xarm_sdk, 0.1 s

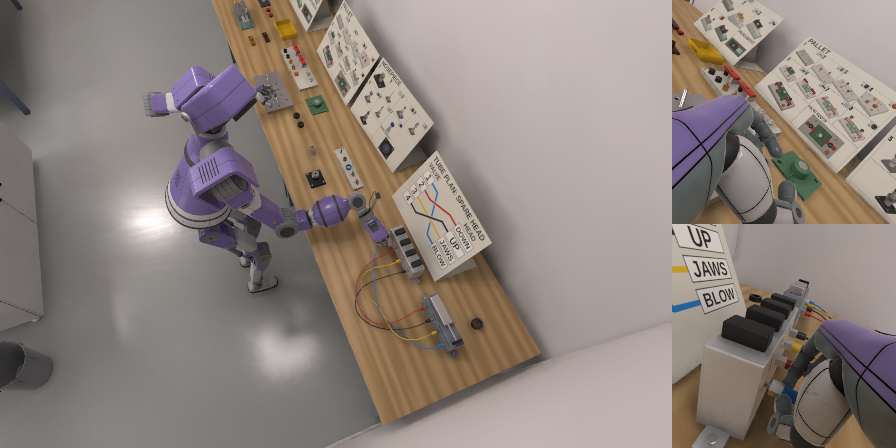R 552 -435 39, 34 -27 -90, 1 -96 29, 2, tips 18 34 106, 18 57 108, 6 45 62, -10 44 55. L 346 355 146, 80 -41 -44, -46 -89 -2, 16, tips 17 -25 106, 17 -69 108, 6 -43 74, -10 -40 66. Base. Camera 85 -969 1514, 18 41 -89, 93 -37 2
right.set_servo_cartesian([552.4, -435.3, 38.5, 162.0, -19.0, 6.4])
right.set_gripper_position(14)
right.move_thumb(18.4, 34.5, 105.7)
right.move_index(18.4, 57.1, 108.0)
right.move_middle(6.4, 45.0, 62.4)
right.move_ring(-9.9, 43.6, 55.3)
left.set_servo_cartesian([345.8, 354.8, 146.2, -177.7, -64.1, -29.4])
left.set_gripper_position(142)
left.move_thumb(17.0, -25.2, 106.4)
left.move_index(17.3, -69.1, 108.0)
left.move_middle(6.1, -43.5, 74.4)
left.move_ring(-9.8, -40.5, 65.8)
base.move(0.0, 0.0, 0.0)

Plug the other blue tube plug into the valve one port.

right.set_servo_cartesian([560.9, -432.3, 38.5, 162.0, -19.0, 7.0])
right.set_gripper_position(4)
right.move_thumb(19.4, 41.0, 102.7)
right.move_index(20.4, 49.1, 104.0)
right.move_middle(6.4, 44.8, 63.1)
right.move_ring(-9.9, 43.7, 55.3)
left.set_servo_cartesian([346.6, 354.9, 145.9, -177.8, -64.1, -29.4])
left.set_gripper_position(143)
left.move_thumb(17.0, -24.6, 106.4)
left.move_index(18.1, -69.1, 108.1)
left.move_middle(6.1, -43.9, 73.7)
left.move_ring(-9.8, -40.4, 65.9)
